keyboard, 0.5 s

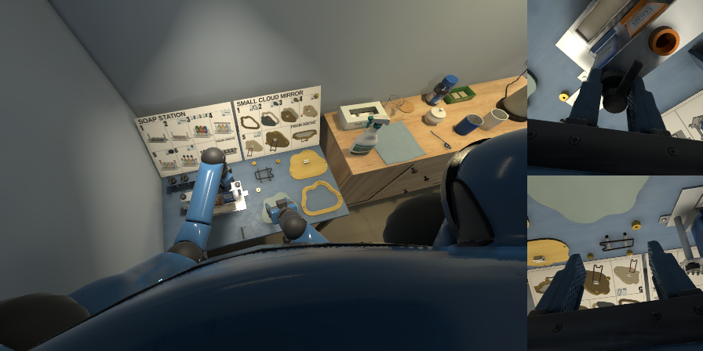R 54 815 282, -18 78 60, -96 0 -29, 70. L -165 822 365, 0 100 0, -77 0 64, 31. Base. Camera 951, 0 89 45, 100 0 0

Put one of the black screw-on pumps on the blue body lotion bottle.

L> f1 e62 x10
